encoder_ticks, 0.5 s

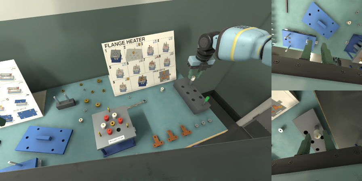R joints 106 38 -119 57 107 -69 17, 591 -390 121, 0 -1 -100, -3 -100 1, 34. L joints 128 83 -112 125 94 -90 54, 342 398 251, 0 0 -100, 22 -98 0, 26. Torso joints 494. Base. Head -7 50. Camera 121 -9 613, 63 -8 -77, -12 -99 0
3251,2479,695,2694,3262,1267,2241,34,3508,2993,771,3470,3117,1021,2663,26,494,0,0,2048,1969,2621

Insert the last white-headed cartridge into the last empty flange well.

3234,2474,699,2684,3259,1279,2237,34,3508,2993,770,3470,3117,1021,2663,26,494,0,0,2048,1969,2621
